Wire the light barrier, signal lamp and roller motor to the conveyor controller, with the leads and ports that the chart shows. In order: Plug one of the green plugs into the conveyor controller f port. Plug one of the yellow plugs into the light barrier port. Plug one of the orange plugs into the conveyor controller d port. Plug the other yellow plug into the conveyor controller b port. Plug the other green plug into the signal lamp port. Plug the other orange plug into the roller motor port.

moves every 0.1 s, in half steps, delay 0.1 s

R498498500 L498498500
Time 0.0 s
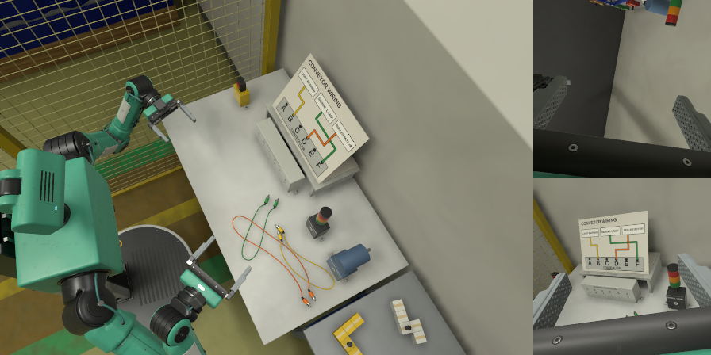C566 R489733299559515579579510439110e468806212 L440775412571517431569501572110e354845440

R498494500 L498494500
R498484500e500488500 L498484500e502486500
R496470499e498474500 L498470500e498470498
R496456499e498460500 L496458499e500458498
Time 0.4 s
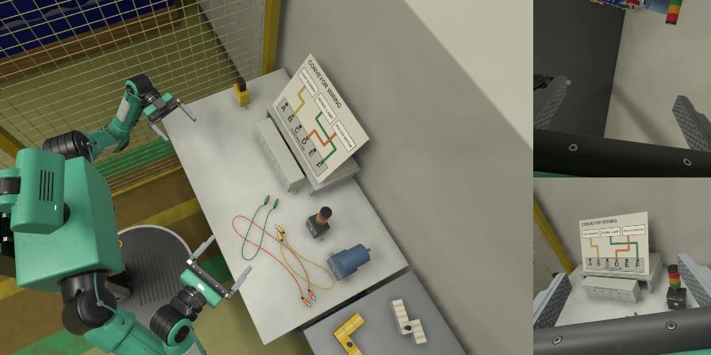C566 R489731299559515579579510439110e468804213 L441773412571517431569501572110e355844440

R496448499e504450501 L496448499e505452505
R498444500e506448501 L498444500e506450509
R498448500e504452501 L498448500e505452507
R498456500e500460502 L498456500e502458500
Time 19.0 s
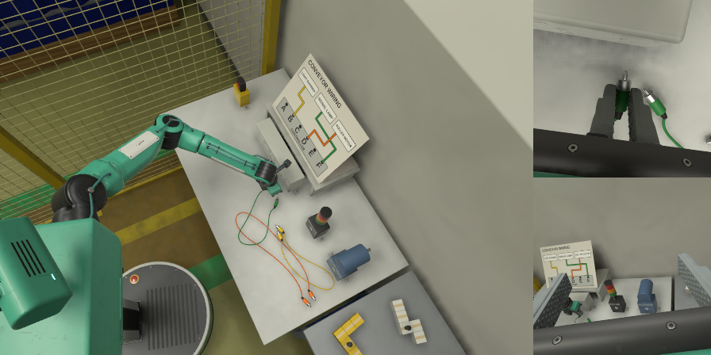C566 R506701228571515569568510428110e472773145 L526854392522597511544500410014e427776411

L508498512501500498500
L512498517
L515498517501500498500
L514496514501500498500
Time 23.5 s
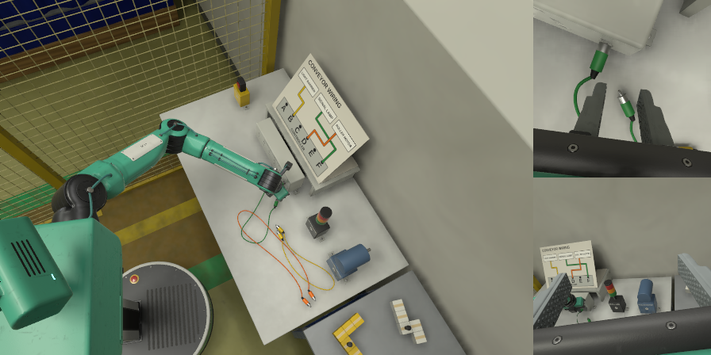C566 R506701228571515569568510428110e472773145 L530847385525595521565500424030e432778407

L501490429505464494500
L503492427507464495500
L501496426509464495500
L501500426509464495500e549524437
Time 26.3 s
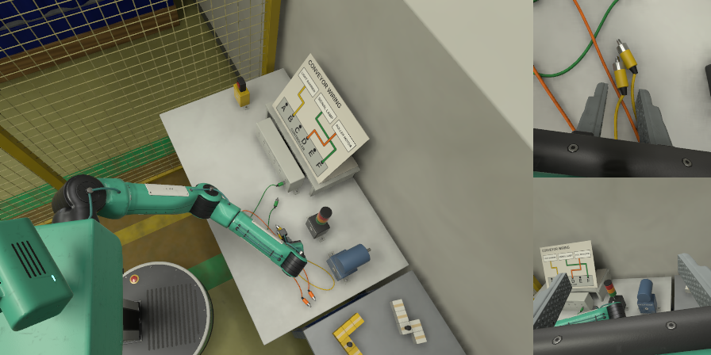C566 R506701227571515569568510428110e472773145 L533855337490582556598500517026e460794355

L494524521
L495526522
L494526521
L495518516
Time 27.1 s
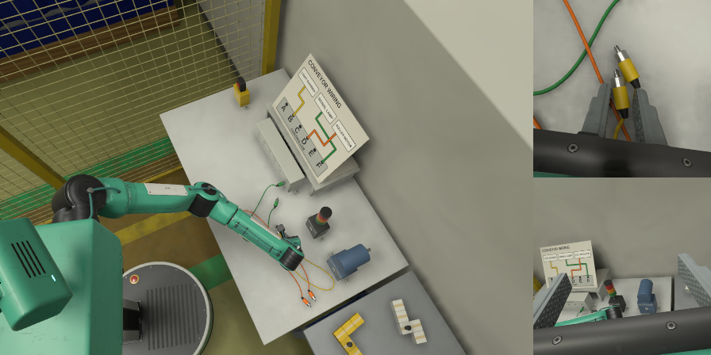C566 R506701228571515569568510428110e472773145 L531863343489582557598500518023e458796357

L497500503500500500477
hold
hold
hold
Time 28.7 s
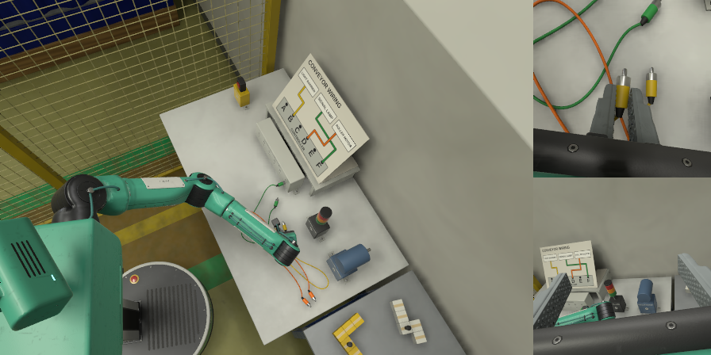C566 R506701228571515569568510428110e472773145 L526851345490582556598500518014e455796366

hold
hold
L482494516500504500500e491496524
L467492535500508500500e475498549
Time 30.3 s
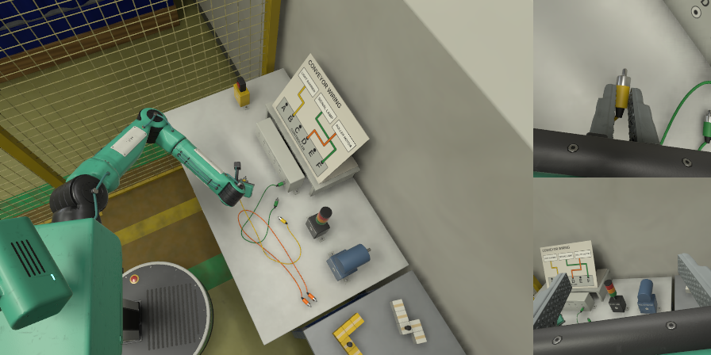C566 R506701228571515569568510428110e472773145 L492843397517582555595500470014e411777417

L457488594500520500500
L460490596500520500500
L463490599500518500500
L464490597500518500500
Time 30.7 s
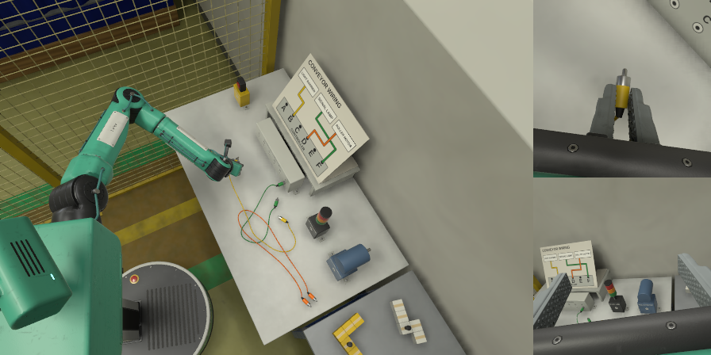C566 R506701228571515569568510428110e472773145 L483842418525582552590500457014e394761427

L466490599500518500500
L469492598500520500500
L472492601500520500500
L473494602500520500500
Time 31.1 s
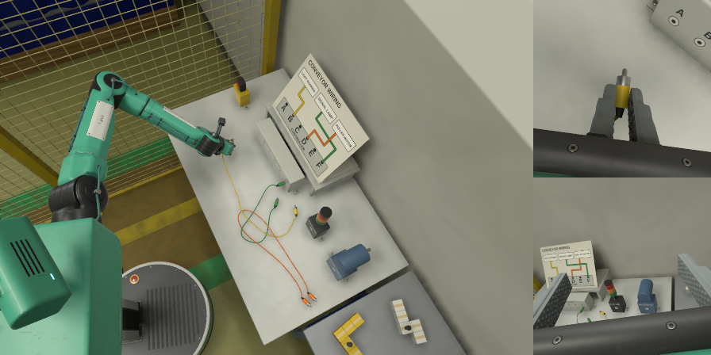C566 R506701228571515569568510428110e472773146 L476840440532582548583500444014e383746430

L476494602500520500500
L479492604500522500500
L483494603498522499500
L488496601498522499500
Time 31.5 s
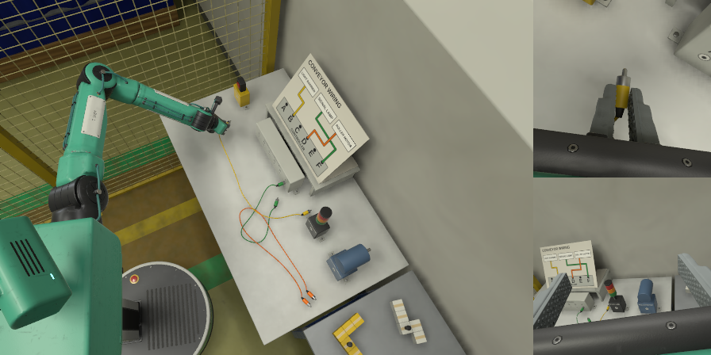C566 R506701228571515569568510428110e472773146 L472839463539582542573500432014e377737431

L492496592501522498500
L496496581503524500500
L497496573502524501500
L503496567500522500500
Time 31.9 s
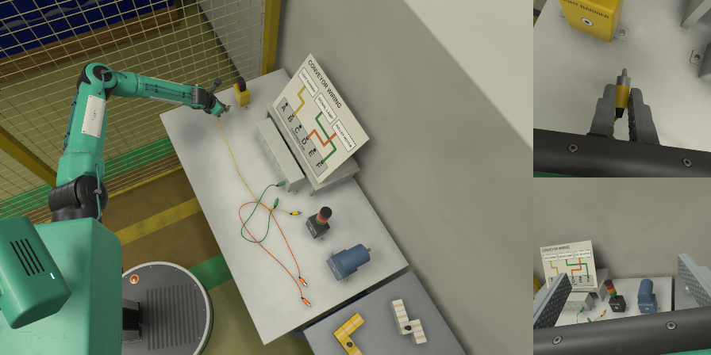C566 R506701228571515569568510428110e472773146 L470839482545582535561500420014e377738431

L506498559501522498500
L506498549501522498500
L508498538501520498500
L506498521501512498500
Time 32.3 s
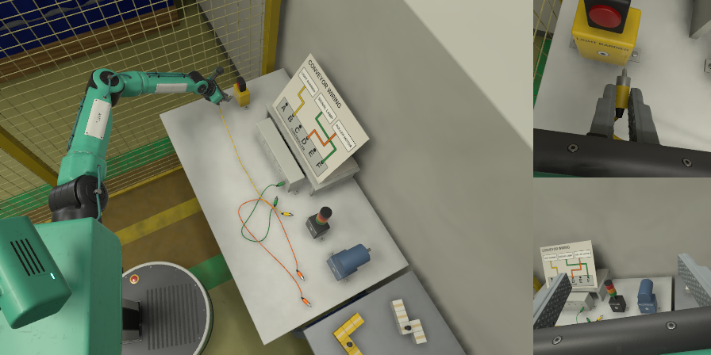C566 R506701228571515569568510428110e472773146 L472839495551582527547499412014e381744431

hold
hold
hold
hold
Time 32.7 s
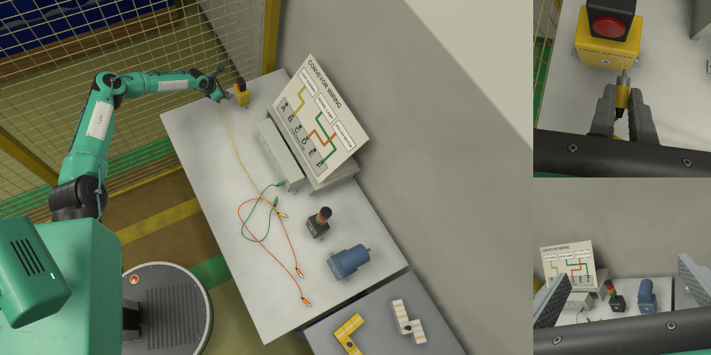C566 R506701228571515569568510428110e472773145 L473839497552582525544500410014e383747430

L500496497
L501496496
hold
L498494496
hold
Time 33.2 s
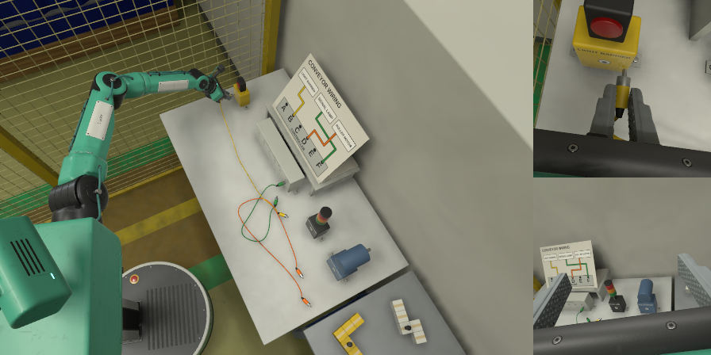C566 R506701228571515569568510428110e472773145 L473839496552582525544500410014e383747430

hold
hold
L495514503502502501500
L491532508e517526495
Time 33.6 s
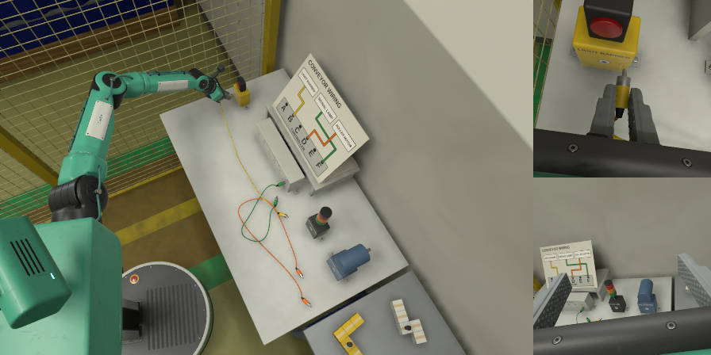C566 R506701228571515569568510428110e472773145 L473839496552582525544500410014e383747430

L491546511499502502500e526540493
L491550514499502502500e527552489
L490548512500502500500e526550487
L488538508500502500500
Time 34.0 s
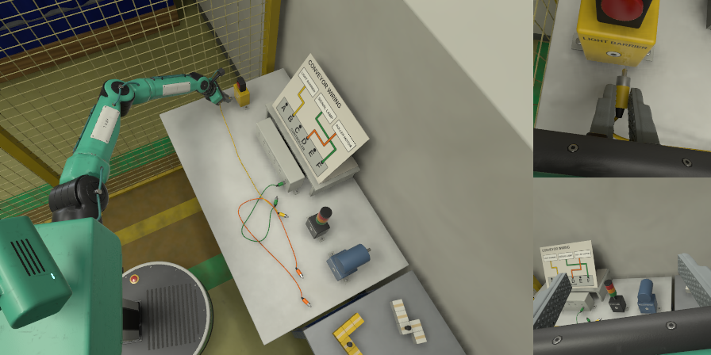C566 R506701228571515569568510428110e472773145 L471850499551583524543500409014e387754429

L493518505
L496504499502500501500
hold
hold
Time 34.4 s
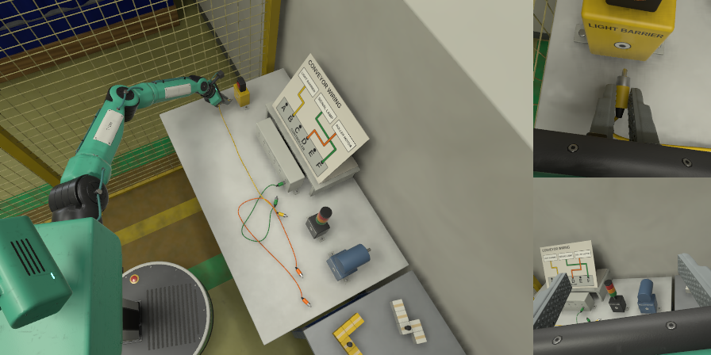C566 R506701228571515569568510428110e472773145 L470854500551583524542500409014e390760427

L498496499
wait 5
L505496504
L510494510
L516494513
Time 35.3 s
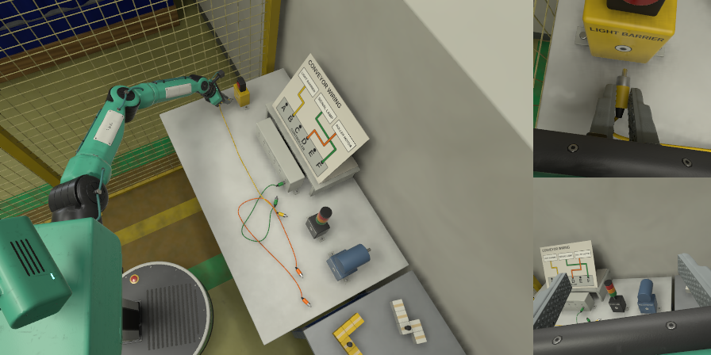C566 R506701228571515569568510428110e472773145 L471854501551583523542500409014e390760427

L516492515
L517494511
L514494509
L513498506
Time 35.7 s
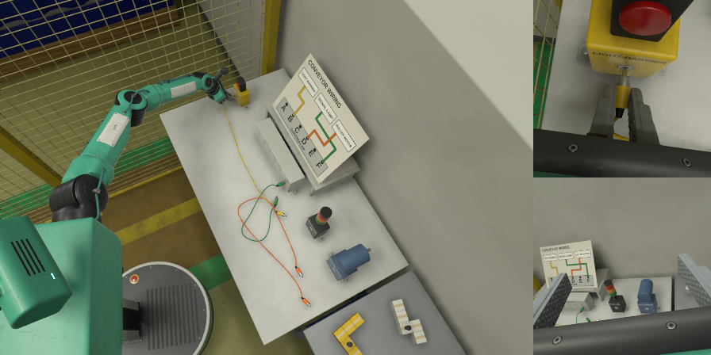C566 R506701228571515569568510428110e472773145 L474853504551583523542500409014e396764426

L515496507501500498500
L516496508
L518496507
hold
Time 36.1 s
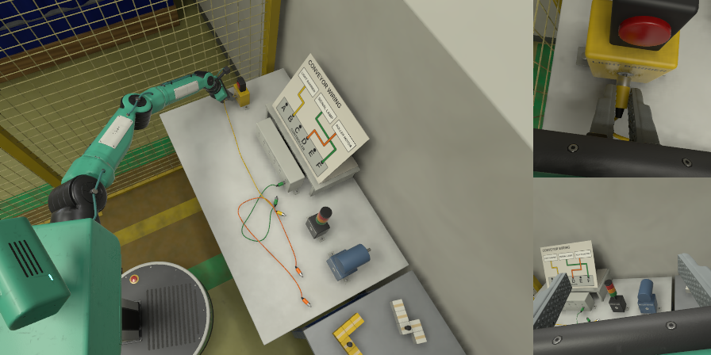C566 R506701228571515569568510428110e472773146 L476853505550583523541500409014e401766424

L510496503
hold
hold
hold
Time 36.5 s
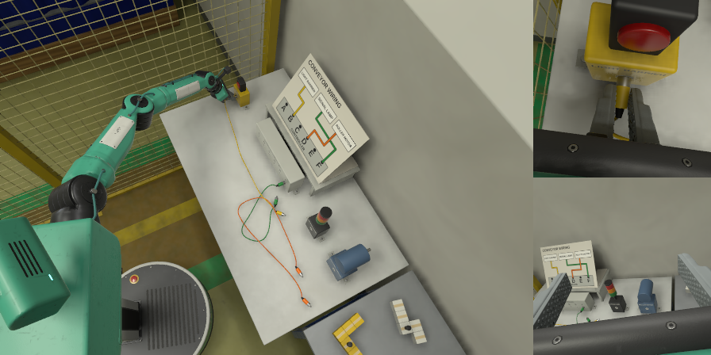C566 R506701228571515569568510428110e472773146 L476853505550584523542500409014e402766424

hold
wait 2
L507496501
L503496500
L500496497
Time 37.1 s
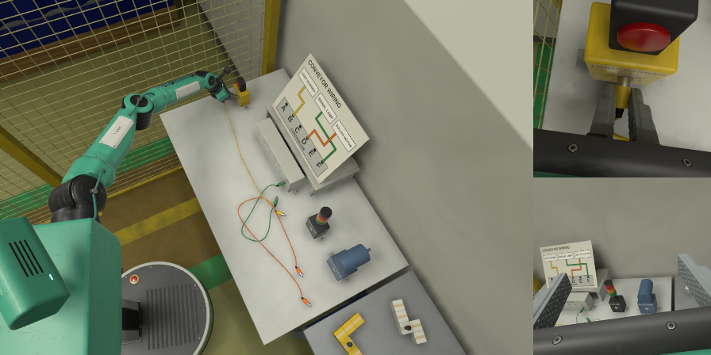C566 R506701228571515569568510428110e472773146 L476854505550583523542500409014e402766424

L498496496
L498496496
hold
hold
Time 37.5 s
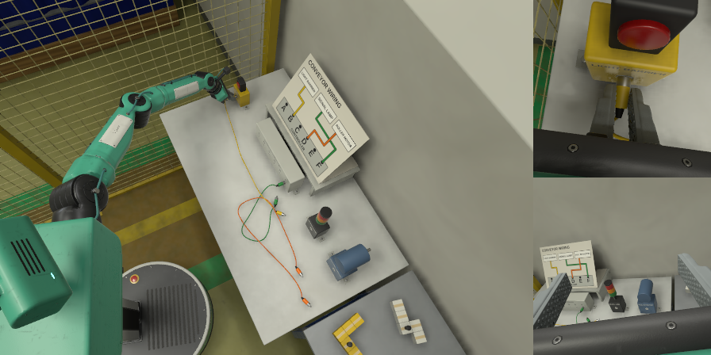C566 R506701228571515569568510428110e472773145 L476854505551583524542500409014e400765425

hold
L498496496
L497496495
hold
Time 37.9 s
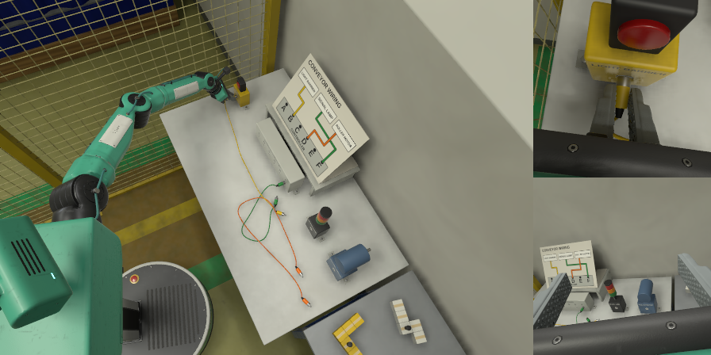C566 R506701228571515569568510428110e472773145 L476854505551582524542500409014e399765425

hold
hold
L494496495
hold
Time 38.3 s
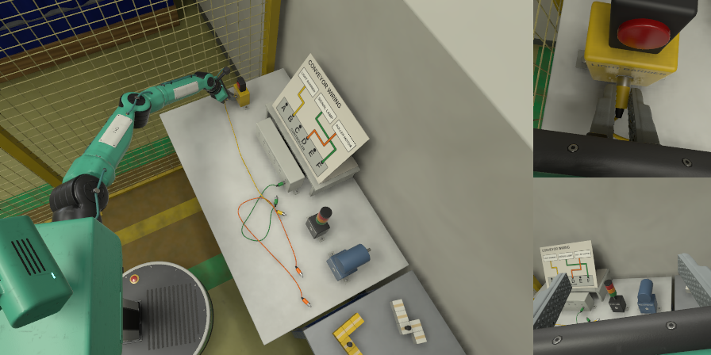C566 R506701228571515569568510428110e472773145 L476854505551582524542500409014e399765425

hold
hold
hold
hold
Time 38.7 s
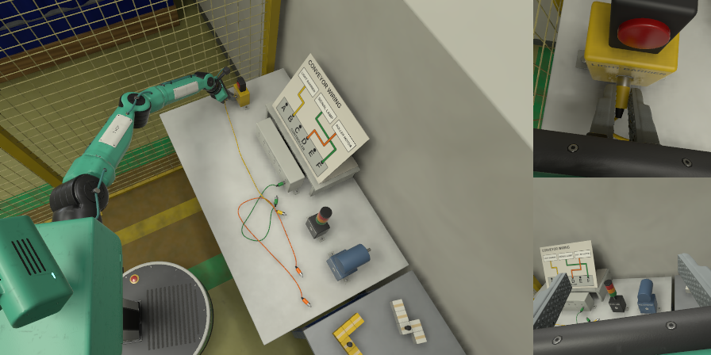C566 R506701228571515569568510428110e472773145 L476854505552582524542500409014e399765425

hold
L494496495499500502519
hold
hold
